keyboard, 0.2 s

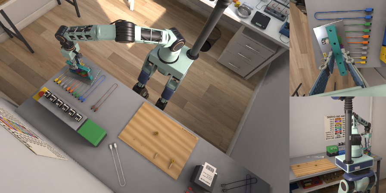R -346 1026 662, 0 100 0, -37 0 -93, 24. Base. Camera 1173, 10 91 40, 99 -11 0

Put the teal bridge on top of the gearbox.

> f2 x9
